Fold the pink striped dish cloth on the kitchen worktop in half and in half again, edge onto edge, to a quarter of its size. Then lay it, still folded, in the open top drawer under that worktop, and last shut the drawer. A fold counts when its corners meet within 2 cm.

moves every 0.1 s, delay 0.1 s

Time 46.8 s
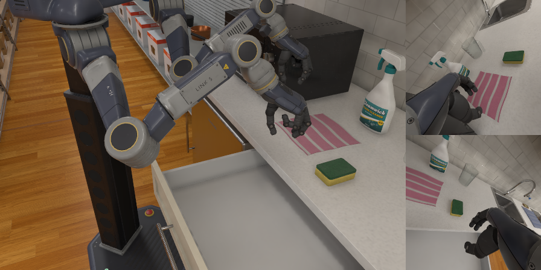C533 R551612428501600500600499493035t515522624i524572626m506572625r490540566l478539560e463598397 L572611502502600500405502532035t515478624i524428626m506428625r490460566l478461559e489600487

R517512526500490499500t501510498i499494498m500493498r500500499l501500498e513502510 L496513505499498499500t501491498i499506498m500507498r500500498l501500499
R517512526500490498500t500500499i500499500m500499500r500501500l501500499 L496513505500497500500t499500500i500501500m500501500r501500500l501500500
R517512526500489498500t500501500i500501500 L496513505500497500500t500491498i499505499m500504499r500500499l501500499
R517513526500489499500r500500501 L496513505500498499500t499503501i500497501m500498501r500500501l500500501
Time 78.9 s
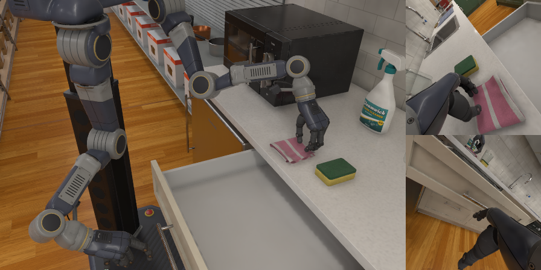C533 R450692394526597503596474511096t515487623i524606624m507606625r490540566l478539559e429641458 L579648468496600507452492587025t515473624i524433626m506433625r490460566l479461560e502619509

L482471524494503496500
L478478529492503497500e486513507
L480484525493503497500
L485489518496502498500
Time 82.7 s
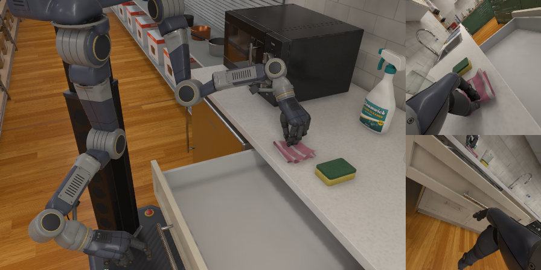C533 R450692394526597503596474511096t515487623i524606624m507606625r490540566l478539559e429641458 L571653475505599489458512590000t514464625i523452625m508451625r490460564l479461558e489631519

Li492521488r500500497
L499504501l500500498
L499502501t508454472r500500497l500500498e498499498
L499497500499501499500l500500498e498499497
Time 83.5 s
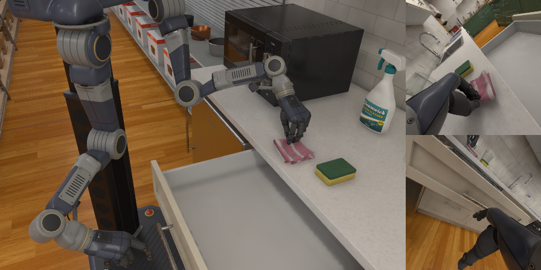C533 R450692394525597503596474511096t515487623i524606624m507606625r490540566l478539559e429641458 L571650475507599486459516590000t514463625i524452625m506453624r491459558l479459553e489630518

L499467494496500498500r499499499l500499499
L499467492497500498500
L499469491497500498500r500499499
L499473493
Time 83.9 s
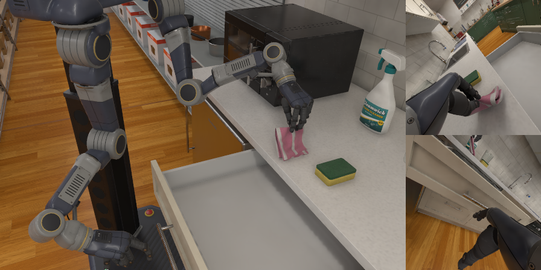C533 R450692394526597503596474511096t515487623i524606624m507606625r490540566l478539559e429641458 L571636472510597479460523589000t514463625i524452625m506453624r490458557l478458551e491628515

L499480495498500500500e505492490
L499490498
hold
hold
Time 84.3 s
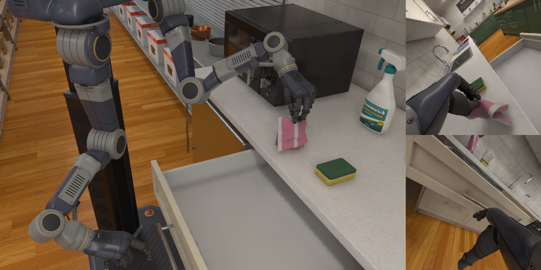C533 R450692394526597503596474511096t515487623i524606624m507606625r490540566l478539559e429641458 L571628469511597477460526588000t514463625i524452625m506453624r490457556l478458551e493625512

hold
hold
hold
L495500492
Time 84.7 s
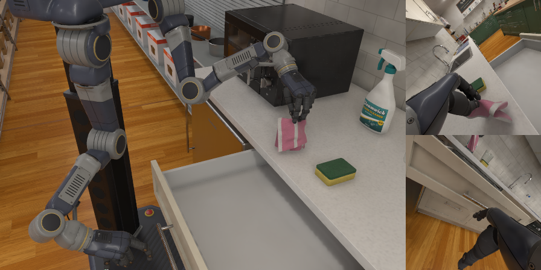C533 R450692394526597503596474511096t515487623i524606624m507606625r490540566l478539559e429641458 L570627469511597477460526588000t514463625i524452625m506453624r490457556l478458551e493625512

L490501481499500499500
L484501470
L479502462498500499500
L478503458498500499500e482501494
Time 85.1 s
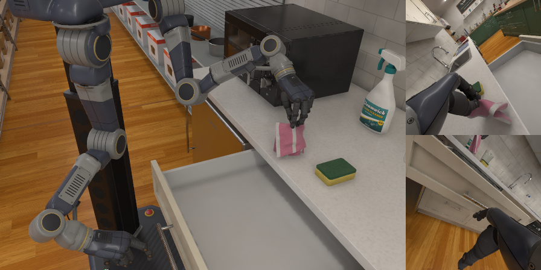C533 R450692394526597503596474511096t515487623i524606624m507606625r490540566l478539559e429641458 L567628461511596476460527588000t514463625i524452625m506453624r490457556l478458551e490626511

L478502458498500499500e483499492
L479501459497500499500
L479502459497500499500
L478502458498500499500
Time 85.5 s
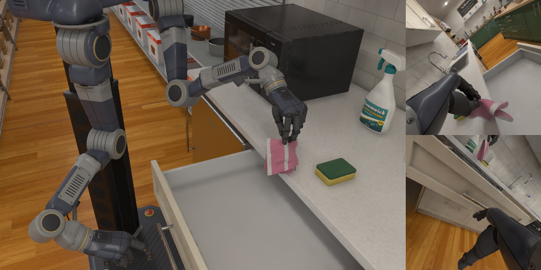C533 R450692394526597503596474511096t515487623i524606624m507606625r490540566l478539559e429641458 L557629441512595473460530587000t514463625i524452625m506453624r490457556l478458551e483626508

L478503458498500498500
L479506460497500498500
L480511461497500499500e489495492
L483522466497501499500
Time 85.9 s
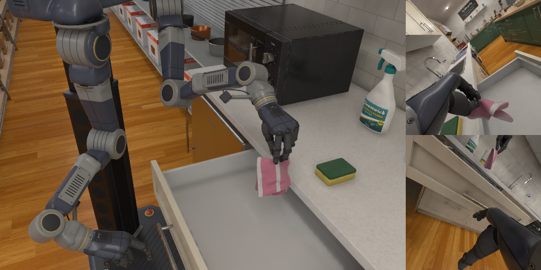C533 R450692394526597503596474511096t515487623i524606624m507606625r490540566l478539559e429641458 L548631422514594470461533586000t514463625i524452625m506453624r490457556l478458551e479625505

L487532472497502499500
L490538476497502498500
L491538477497502498500
L491536479497501499500
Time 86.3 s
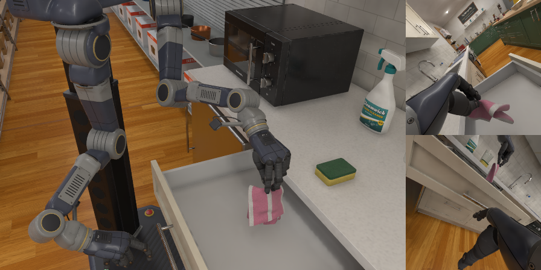C533 R450692394526597503596474511096t515487623i524606624m507606625r490540566l478539559e429641458 L542644408515593466464537586000t514463625i524452625m506453624r490457556l478458551e476624504

L492532482497501499500
L494525486
L496518492498501499500
L496513502
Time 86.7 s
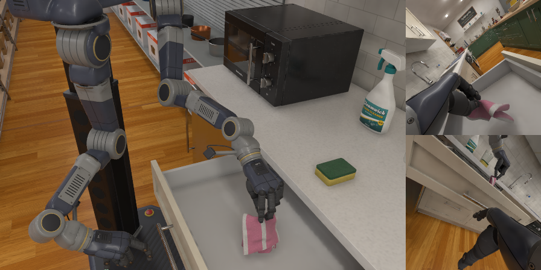C533 R450692394526597503596474511096t515487623i524606624m507606625r490540566l478539559e429641458 L538658399515592463466540585000t514463625i524452625m506453624r490457556l478458551e478623503

L495513511
L493513516
L492515520
L492517521
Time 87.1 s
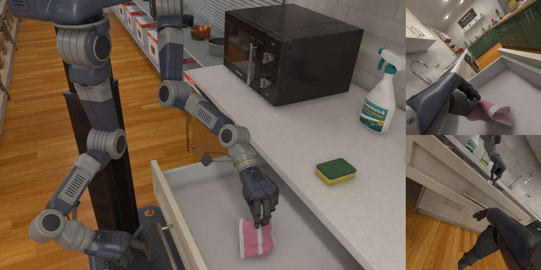C533 R450692394526597503596474511096t515487623i524606624m507606625r490540566l478539559e429641458 L536665402516591462467541585000t514463625i524452625m506453624r490457556l478458551e476626507

L492517520
L492517519
L492518519e492509516
L492518520
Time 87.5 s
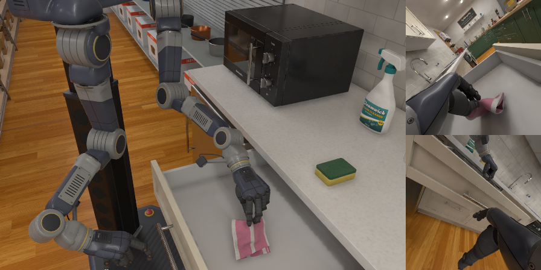C533 R450692394526597503596474511096t515487623i524606624m507606625r490540566l478539559e429641458 L533672410516591462467541585000t514463625i524452625m506453624r490457556l478458551e474632516

L492518520
L492517519501500501500
L492516519502500501500
L493514517
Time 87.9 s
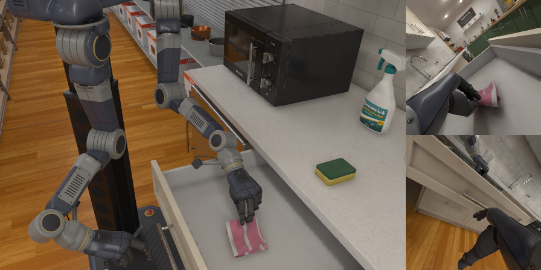C533 R450692394526597503596474511096t515487623i524606624m507606625r490540566l478539559e429641458 L529681419515591463466540585000t514463625i524452625m506453624r490457556l478458551e471636524

L494512514501500501500
L496509510502500501500
L497506507
L498503505
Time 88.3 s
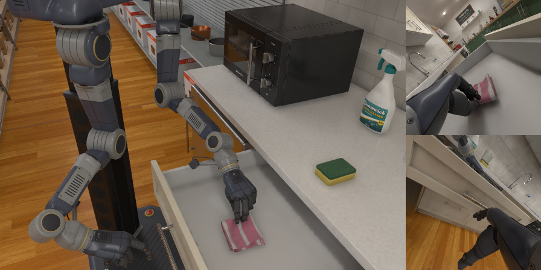C533 R450692394526597503596474511096t515487623i524606624m507606625r490540566l478539559e429641458 L527686424514593465466538586000t514463625i524452625m506453624r490457556l478458551e470638529

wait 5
L500499501
hold
hold
hold
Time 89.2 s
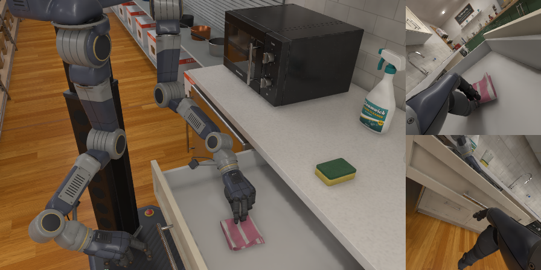C533 R450692394526597503596474511096t515487623i524606624m507606625r490540566l478539559e429641458 L527687425514593465466537586000t514463625i524452625m506453624r490457556l478458551e470638530

Lt507457475i493519490m498517489
Lt504473488i497507496m499505495r500501502l500501501
Lt502498497i500488501m500488500r500502507l500501504
L500500502t501511500i500482501m501481501r500502506l501502505
Lt501514500i500481500m501480502l500501504
Li499487500m500487502r500500502
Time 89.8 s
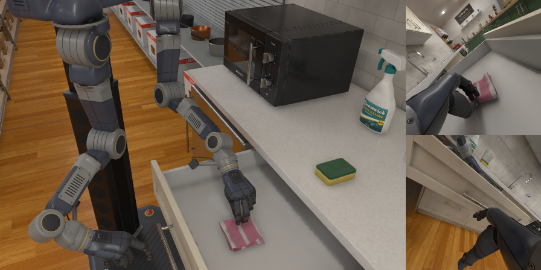C533 R450692394526597503596474511096t515487623i524606624m507606625r490540566l478539559e429641458 L527687426514593465466537586011t515465623i524440626m506439624r490460562l478460555e470638530

Lt500505501i500495500m500496501r500500502l500500502
Li499500500m500501500r500500502
Li500502500r500500502
Li500501500r500500502l500500501
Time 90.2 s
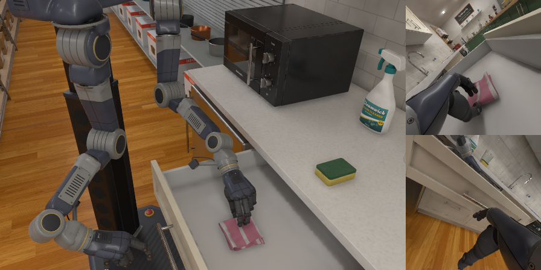C533 R450692394526597503596474511096t515487623i524606624m507606625r490540566l478539559e429641458 L527687426514593465466537586027t515474625i523432625m506432625r490460564l478460558e470638530

Ll500500501
L499500501
L499497501
L499490503l501501501
L499481505
L499472508502500500500
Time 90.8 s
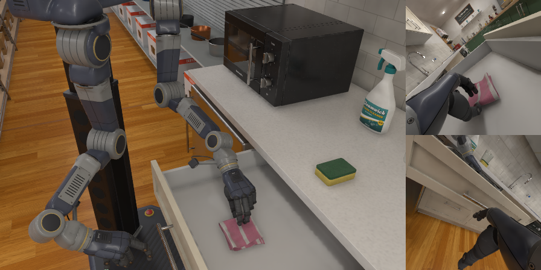C533 R450692394526597503596474511096t515487623i524606624m507606625r490540566l478539559e429641458 L526686426514593465466538586026t515474625i524433626m506432625r490460566l478460559e469638531

L500466511504500501500
L504465512506500503500
L506468512507500504500
L506475510507500503500
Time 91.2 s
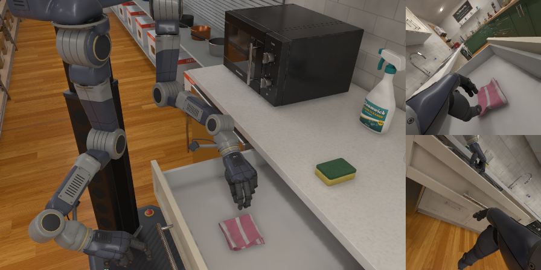C533 R450692394526597503596474511096t515487623i524606624m507606625r490540566l478539559e429641458 L527672430512595470465532588026t515474625i524433626m506432625r490460566l479461559e468638531

L504483507505500502500
L502491504
hold
hold
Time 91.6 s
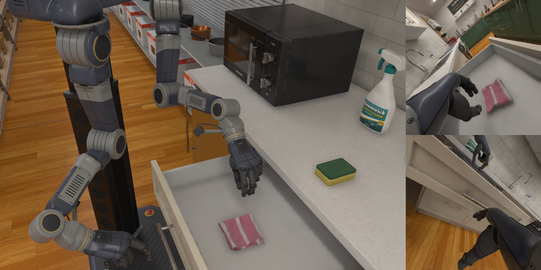C533 R450692394526597503596474511096t515487623i524606624m507606625r490540566l478539559e429641458 L529665433509597477464525590026t515474625i524433626m506432625r490460566l479461559e469637528

L501503496502501501500t500502500i500498500m500498500
L502506491505502501500t500510500i500490500m500490500
L504509485507503502500t500518500i500482500m500482500e505489472
L505511482509504503500t500521500i500479500m500479500
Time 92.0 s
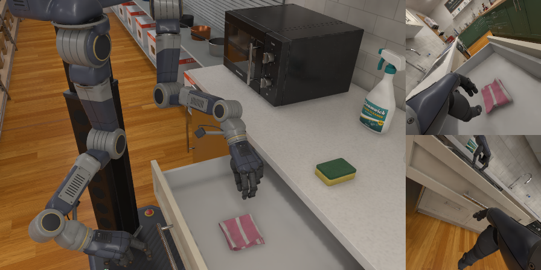C533 R450692394526597503596474511096t515487623i524606624m507606625r490540566l478539559e429641458 L529666432508598479465522591028t515475625i524432626m506432625r490460566l479461559e470636524

L505512480509504503500
L506512481509504503500
L506512481510505503500
L506512481509504503500
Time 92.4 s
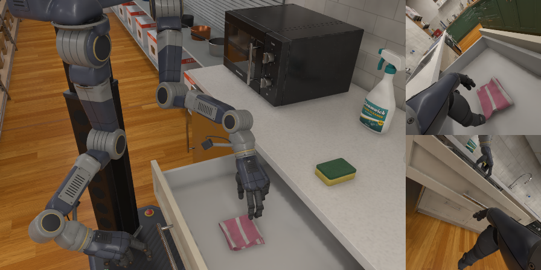C533 R450692394526597503596474511096t515487623i524606624m507606625r490540566l478539559e429641458 L532672423502600494470506595072t515497625i524409626m507409625r490460566l479461559e476628510

L504517485507503502500
L503522490505503501500
L501521495
L500516499500500500500
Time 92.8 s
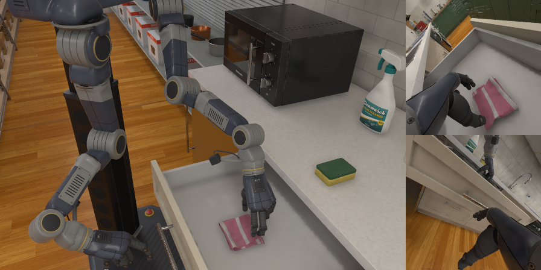C533 R450692394526597503596474511096t515487623i524606624m507606625r490540566l478539559e429641458 L534680416498600507476493597073t515497625i524409626m507409625r490460566l479461559e485619500

L499512502500500500500
L499508502
L499507501
L499506501
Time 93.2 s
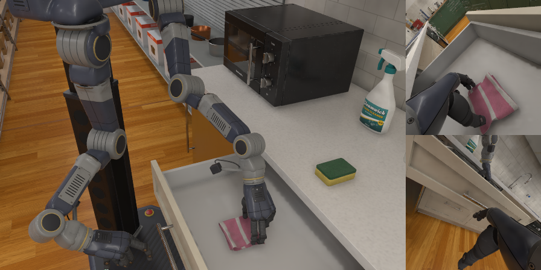C533 R450692394526597503596474511096t515487623i524606624m507606625r490540566l478539559e429641458 L534686416498600508476492597073t515497625i524409626m507409625r490460566l479461559e487617499

L500505501
L500504501
L499502501m500501500
Lt500492500i500504500m500505500r500500499l500500499
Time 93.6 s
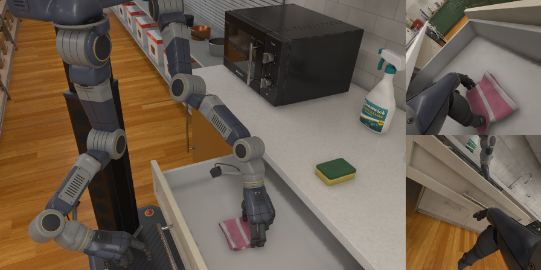C533 R450692394526597503596474511096t515487623i524606624m507606625r490540566l478539559e429641458 L534689415498600507476492597073t515497625i524409626m507409625r490460566l479461559e488617499

Lt501484500i499508500m500508499r500500497l500500497
Lt501482499i499509500m500510499l501500497
Lt500489499i500508500r500500497
Lt499513500i501492500m500492501r500500502l500500502
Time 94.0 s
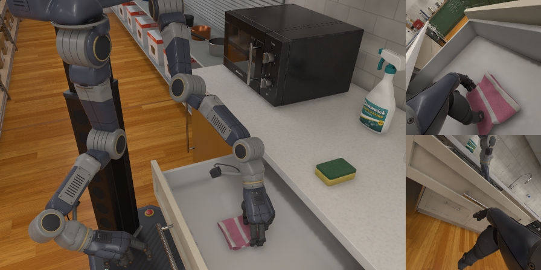C533 R450692394526597503596474511096t515487623i524606624m507606625r490540566l478539559e429641458 L534689415498600507476493597053t516484625i523416626m507416625r490460564l479461557e488617499

Lt499517500i501489500m500490501r500500502
L499500502i501487499
Li500492499m500495500r500500501l500500501
Lr500500501
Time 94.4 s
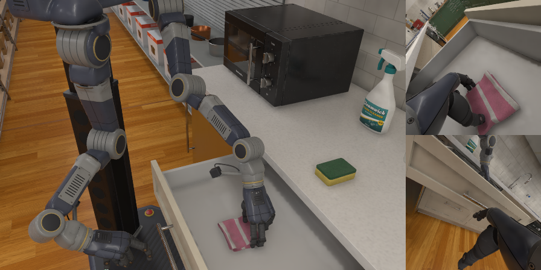C533 R450692394526597503596474511096t515487623i524606624m507606625r490540566l478539559e429641458 L534689416498600507476493597071t515496625i524408626m507411625r490460565l479461559e488617499

Li500501500m500496500
Li500504500
L500500501t500495500i500507500m500504500
L500500499i500507500
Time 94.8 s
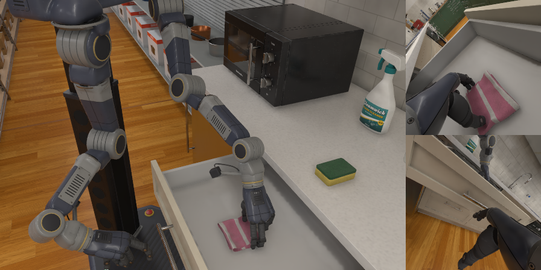C533 R450692394526597503596474511096t515487623i524606624m507606625r490540566l478539559e429641458 L534689416498600507476493597075t515498624i524406625m506409625r490460566l479461559e488617499

L501500498t500498500i500502500m500501500
L500500499t501481499i499510500m500509499r500500499l500500499
L500500500t502466495i499518500m499516498r500500497l501500497
Lt500499500i500502500m500501501r500500501l500500501
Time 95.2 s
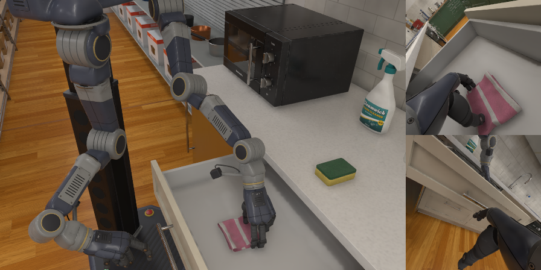C533 R450692394526597503596474511096t515487623i524606624m507606625r490540566l478539559e429641458 L534689414498600507476493597064t515491624i524412625m506413624r490460566l478461559e489616498

L500496501t499513500i501495500r500500501
L499489502t499522502i501489500l500500502
L499481502i500495500
L499474503499499499500i500499500
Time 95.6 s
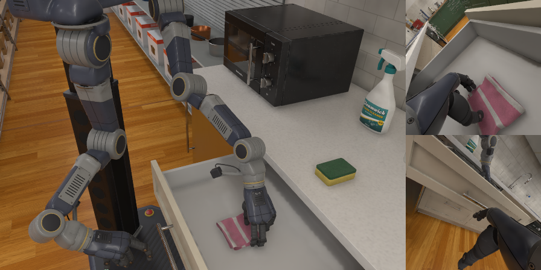C533 R450692394526597503596474511096t515487623i524606624m507606625r490540566l478539559e429641458 L534687414498600507476492597059t515489624i524415625m506415625r490460566l478461560e488616499

L498471509496497499500
L495472518491495498500i500501500
L493475525488494496500
L493475527487494495500e473526533
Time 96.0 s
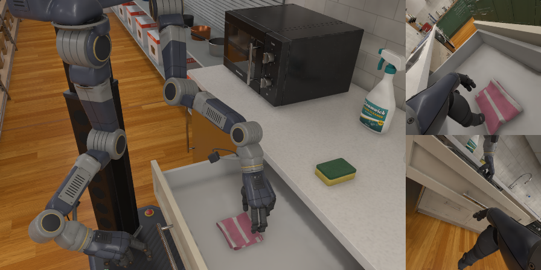C533 R450693394526597503596474511096t515487623i524606624m507606625r490540566l478539559e429641458 L533676418500600500472500596064t515493624i524413625m506414625r490460566l479461560e480624504

L494477525489494496500
L495483519491495497500
L497489512494497499500
L499495506
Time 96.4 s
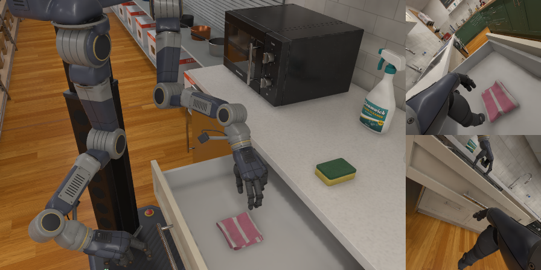C533 R450692394526597503596474511096t515487623i524606624m507606625r490540566l478539559e429641458 L531666427507599485465517592064t515493624i524414625m506414625r490460566l479461560e471633519

hold
L500500501500500500500
hold
hold
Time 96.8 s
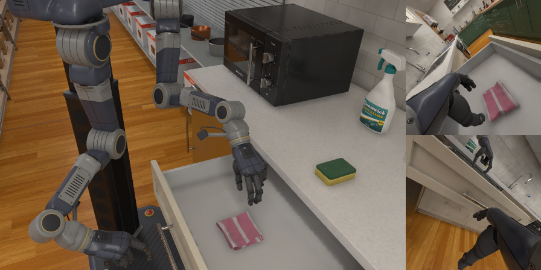C533 R450692394526597503596474511096t515487623i524606624m507606625r490540566l478539559e429641458 L531665428507598481463520591064t515493624i524414625m506414625r490460566l479461560e470634520

L501503497502500500500t500497500i500504500m500503500
L504506491504500501500t500488500i500512500m500512500
L508509485506500503500t500488500i500512500m500512500
L510512481508501503500t500489500i500512500m500512500
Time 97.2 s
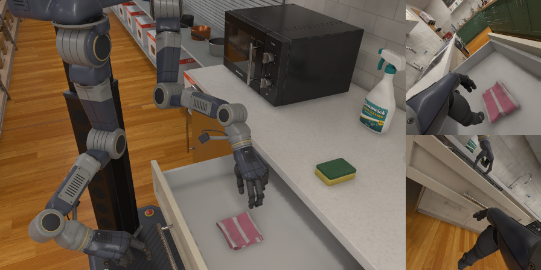C533 R450692394526597503596474511096t515487623i524606624m507606625r490540566l478539559e429641458 L532667426506599485463516592051t515487625i524421625m506421625r490460566l479461560e471633517

L510513480509501503500t500490500i500512500m500512500
L510513480509500503500t500491500i500512500m500512500
L510513480509500503500t500490500i500507500m500505500
L509514482508501503500t500491500i500505500m500505500
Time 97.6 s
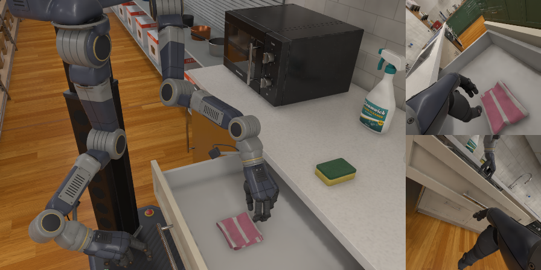C533 R450692394526597503596474511096t515487623i524606624m507606625r490540566l478539559e429641458 L537673416500600500463501593024t515475625i524436625m506436626r490460566l479461560e479623504

L505519490505501502500t501491498i499506499m500506498r500500499l500500499
L502522497t500498500i500502500m500503500r500500501l501500500
L499520500t501492497i499505498m500504498r499500500
L499514501t502480492i498509496m499508496r500499498l500499498
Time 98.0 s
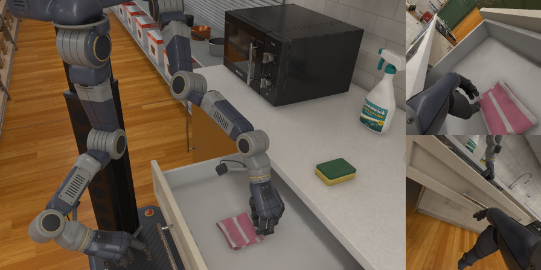C533 R450692394526597503596474511096t515487623i524606624m507606625r490540566l478539559e429641458 L539682412498600507465493593011t516467624i524440625m506440625r490460566l479461559e489614497

L499510501t500497499i500502499m500502499r500500499l500499500
L499508501t500493498i500503500m500504499r500500498l500500498
L499507501t500496499i500503500m500502500r500500497l501500498
L500507502t499509503i501495502m500495502r500500501l500501501
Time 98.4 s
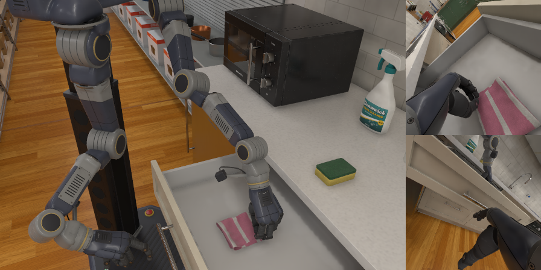C533 R450692394526597503596474511096t515487623i524606624m507606625r490540566l478539559e429641458 L539687412498600506465493593000t516457621i523445624m506445623r490460564l479461558e491612496

L500505502l500500502
L499504501r500500502l500500502
Lr500500501l500500501
L499501502t500503501m500499501r500500501
